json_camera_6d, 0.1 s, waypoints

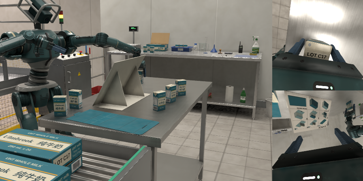R -434 -236 1734, 90 36 25, -18 -22 96, 110. L 25 -124 2307, 13 84 52, 93 8 -36, 85. Base. Camera 471, 0 -97 -23
{"right": {"position": [-0.434, -0.236, 1.734], "rotation": [-0.401, 0.907, 0.131, -0.179, -0.218, 0.959], "gripper": 0.110}, "left": {"position": [0.025, -0.124, 2.307], "rotation": [0.350, -0.532, 0.771, 0.928, 0.084, -0.364], "gripper": 0.085}, "base": [0.000, 0.000, 0.000]}

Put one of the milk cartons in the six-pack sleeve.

{"right": {"position": [-0.434, -0.236, 1.733], "rotation": [-0.405, 0.904, 0.134, -0.178, -0.222, 0.959], "gripper": 0.110}, "left": {"position": [0.026, -0.125, 2.307], "rotation": [0.342, -0.530, 0.776, 0.931, 0.078, -0.357], "gripper": 0.080}, "base": [0.000, 0.000, 0.000]}
